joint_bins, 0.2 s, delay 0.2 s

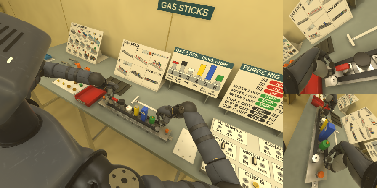R joints 57 53 -60 105 85 -63 -22, 513 -173 908, 0 0 -100, 42 91 0, 14, tips 15 26 124, 15 67 125, 6 43 75, -10 40 66, -22 39 59. L joints 75 50 -86 121 41 -84 86, 513 182 911, 0 -1 -100, -98 -21 0, 14, tips 15 -26 124, 15 -67 126, 7 -43 74, -10 -40 66, -21 -39 59. Torso joints 677. Base. Camera 32 -277 1520, 67 34 -66, 52 -85 8

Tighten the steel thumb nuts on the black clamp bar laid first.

128 127 128 127 129 127 127 0 130 139 124 130 117 124 128 128 126 128 128 127 128 128 128 128 128 128 128 128 128 128 0 129 114 123 131 141 122 128 128 127 128 128 126 128 128 127 128 128 128 128
